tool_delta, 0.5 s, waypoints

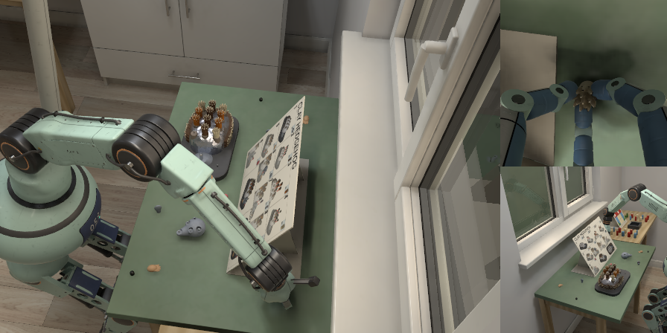R 98 1184 554, 16 96 25, -51 30 -80, 15, tips 0 -15 146, 14 8 146, -13 7 146. Base. Camera 1210, 2 78 63, 100 -2 0

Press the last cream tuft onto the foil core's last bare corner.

R500500491500500498485t500518490i478487485m523487484 B500500500
